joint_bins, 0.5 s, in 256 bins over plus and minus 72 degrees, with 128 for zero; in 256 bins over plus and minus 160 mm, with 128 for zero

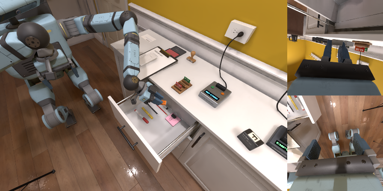R joints 103 4 -77 75 -81 107 -106, 586 66 450, 0 0 -100, 0 -100 0, 94. L joints 105 36 -121 79 49 -69 -82, 812 399 262, 62 52 -58, -64 77 0, 21. Torso joints 67. Camera 1096 89 818, -50 37 -78, 61 79 -2

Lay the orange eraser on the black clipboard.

128 128 128 128 128 128 128 255 138 142 125 148 132 96 148 0 129
